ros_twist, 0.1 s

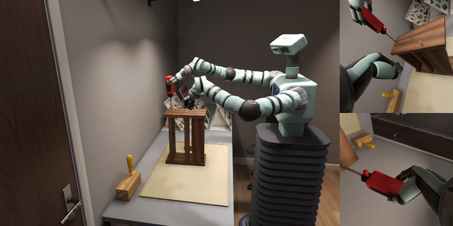R 693 24 538, 83 -21 -52, 25 97 0, 36, tips 7 14 104, 16 61 105, 3 64 105. L 555 199 409, 4 -3 -100, -77 64 -5, 0, tips 29 -54 86, 17 -35 53, 5 -33 53. Base. Camera 370 1484 821, 21 -93 -31, -98 -21 -4

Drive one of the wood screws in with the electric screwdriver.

right_twist: {linear: {x: -0.003, y: -0.001, z: -0.020}, angular: {x: 0.00, y: 0.00, z: 0.00}}
right_gripper: {position: 0.021}
right_thumb: {thumb_x: 0.000, thumb_y: 0.000, thumb_z: 0.000}
right_index: {index_x: 0.000, index_y: 0.000, index_z: 0.000}
right_middle: {middle_x: 0.000, middle_y: 0.000, middle_z: 0.000}
left_twist: {linear: {x: 0.000, y: 0.000, z: 0.000}, angular: {x: 0.00, y: 0.00, z: 0.00}}
left_gripper: {position: 0.000}
left_thumb: {thumb_x: 0.000, thumb_y: 0.000, thumb_z: 0.000}
left_index: {index_x: 0.000, index_y: 0.000, index_z: 0.000}
left_middle: {middle_x: 0.000, middle_y: 0.000, middle_z: 0.000}
cmd_vel: {linear: {x: 0.000, y: 0.000}, angular: {z: 0.00}}
